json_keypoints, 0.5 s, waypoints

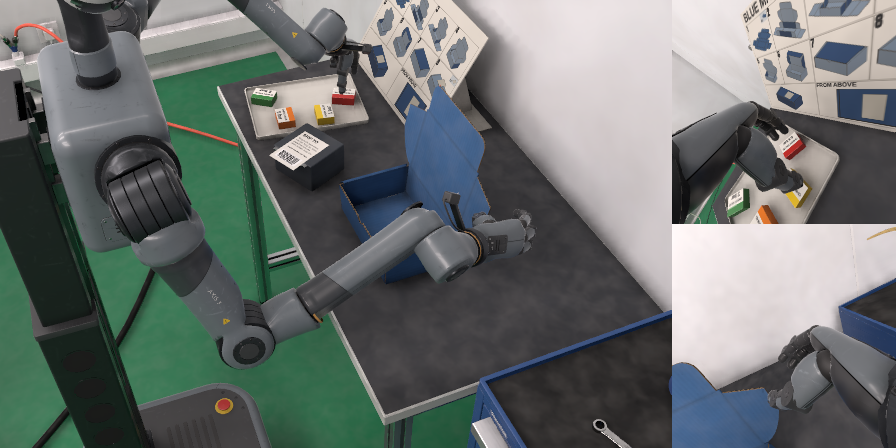R 674 -210 206, 37 80 -48, 90 -43 -2, 46, tips 17 15 123, 26 78 125, 6 78 125, -15 79 121. L 606 424 119, -1 0 -100, -55 -84 1, 64, tips 17 -7 124, 27 -87 125, 6 -87 124, -13 -40 67. Base. Camera 51 -1138 1271, 22 67 -70, 94 -33 -2
{"right": {"points": [629.5, -305.2, 263.6, 644.2, -195.4, 207.0, 703.8, -223.7, 205.9], "thumb": [16.5, 15.4, 123.4], "index": [26.4, 77.8, 124.9], "middle": [5.6, 78.1, 124.8], "ring": [-15.4, 78.7, 120.7]}, "left": {"points": [606.9, 424.3, 238.8, 583.3, 388.6, 119.0, 629.1, 458.9, 118.5], "thumb": [16.6, -6.7, 123.7], "index": [27.2, -86.9, 124.8], "middle": [5.6, -87.2, 124.4], "ring": [-13.1, -40.3, 66.5]}, "base": [0.0, 0.0, 0.000]}

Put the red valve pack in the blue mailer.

{"right": {"points": [629.6, -305.5, 263.7, 644.3, -195.6, 207.2, 703.8, -223.9, 206.0], "thumb": [16.6, 15.6, 123.4], "index": [26.2, 77.7, 124.9], "middle": [5.6, 77.7, 124.8], "ring": [-15.4, 78.9, 120.7]}, "left": {"points": [627.2, 494.5, 167.5, 609.1, 457.1, 47.3, 645.9, 532.8, 47.6], "thumb": [16.7, -7.3, 123.7], "index": [27.0, -87.1, 124.8], "middle": [5.6, -87.3, 125.1], "ring": [-13.1, -40.3, 66.6]}}
